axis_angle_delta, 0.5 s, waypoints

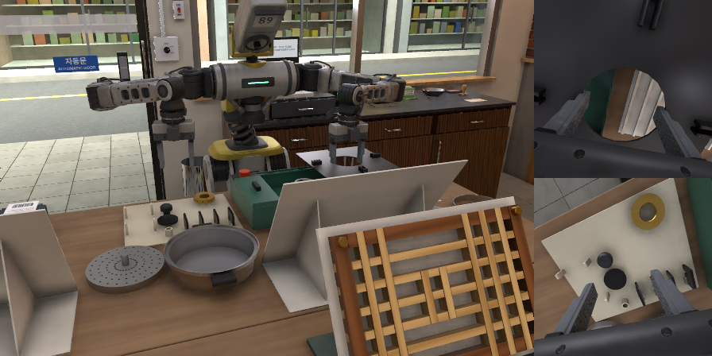R 365 -323 158, 0 0 -100, 18 98 0, 70. L 404 197 116, 0 1 -100, 0 100 1, 83. Base. Camera 1559 -443 564, -89 29 -36, 31 95 -1

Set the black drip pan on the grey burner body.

right position: 0.0 0.0 0.0
left position: 0.3 -7.4 0.3; rotation: -0.71 -0.42 -0.57 0.3; gripper: 9.2
base: 0.0 0.0 0.0
